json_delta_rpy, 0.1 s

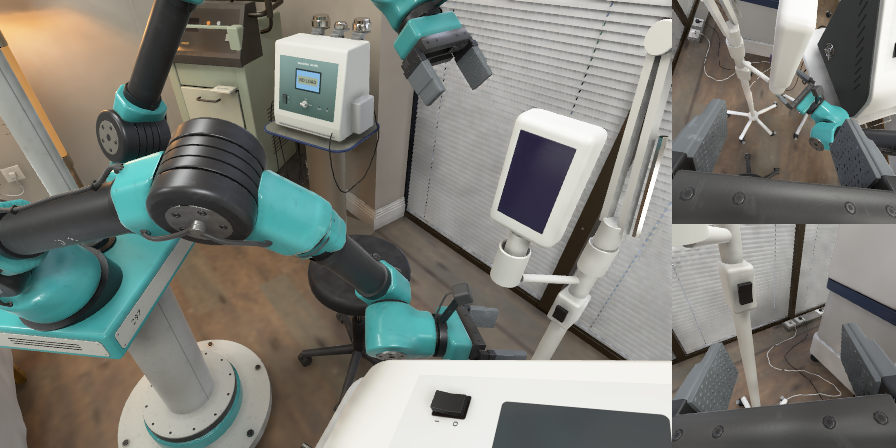R 853 -183 846, 99 12 -11, 14 -96 24, 94. L 745 2 1206, 53 -56 -64, -73 -68 0, 94. Camera 644 -579 1393, -12 77 -62, 99 13 -4

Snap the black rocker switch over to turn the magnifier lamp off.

{"right": {"position": {"x": 20.0, "y": 0.7, "z": -5.5}, "rotation": {"roll": -0.5, "pitch": -0.4, "yaw": 0.2}}}
